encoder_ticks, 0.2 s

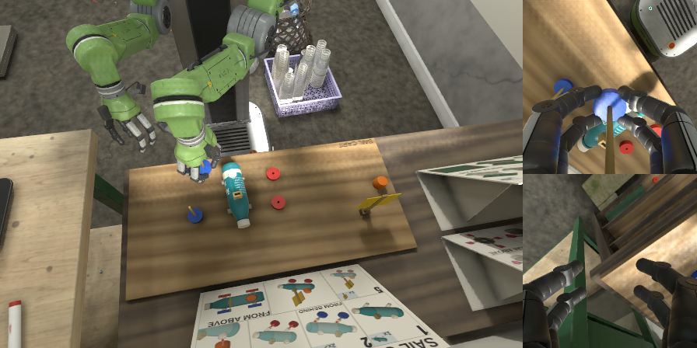R joints 18 -35 28 127 142 125 67, 356 -260 81, 33 0 -94, 56 80 20, 61, tips 18 -38 146, 18 38 146, -18 38 147, -18 -37 146. L joints -34 10 55 46 59 -147 52, 493 -74 135, -1 1 -100, -76 65 1, 17, tips 19 16 145, 18 -17 145, -18 -17 145, -18 16 145. Torso joints 664. Base. Camera 798 -10 740, -39 12 -91, 18 98 5
2252,1646,2364,3489,3666,3470,2810,61,18,-38,146,18,38,146,-18,38,147,-18,-37,146,1667,2165,2678,2570,2717,379,2641,17,19,16,145,18,-17,145,-18,-17,145,-18,16,145,664,0,0,2048

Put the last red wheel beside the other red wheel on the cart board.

2252,1646,2364,3490,3666,3470,2810,61,18,-38,146,18,38,146,-18,38,147,-18,-37,146,1630,2230,2605,2565,2687,418,2544,2,18,0,138,22,2,137,-14,2,137,-14,-1,138,664,0,0,2048
